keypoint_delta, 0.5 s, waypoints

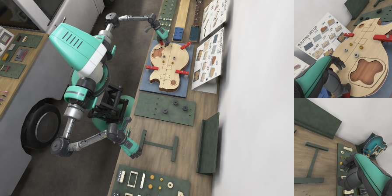R -155 1096 200, 0 100 1, 79 1 -62, 28, tips 15 25 124, 21 68 125, 4 69 125, -12 69 122, -27 71 109. L 36 1192 1060, 0 100 0, -80 0 60, 52, tips 15 -13 124, 24 -80 126, 7 -80 125, -10 -40 66, -21 -39 59. Base. Camera 1303, -7 90 43, 100 8 0

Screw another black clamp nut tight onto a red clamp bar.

R500500500497500503504500497t500500501i499500500m500500500r500501500l500501500 L531498302507500503493500500t500500500i500499500m500499500r500500500l500500500 B500500500
